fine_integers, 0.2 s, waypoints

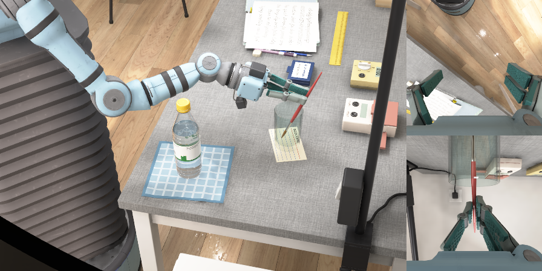R 563 -513 155, 73 -62 -30, 64 76 0, 6. L 552 212 175, 0 0 -100, 0 100 0, 120. Camera -181 -1460 1081, 34 67 -66, 87 -49 -5
56287,-51334,15451,6547,17832,-4772,629,55201,21201,17530,-2,-31416,-16,11999

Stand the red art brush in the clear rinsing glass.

56292,-51301,15040,6585,17947,-4729,0,55191,21195,17540,-3,-31414,-11,12000
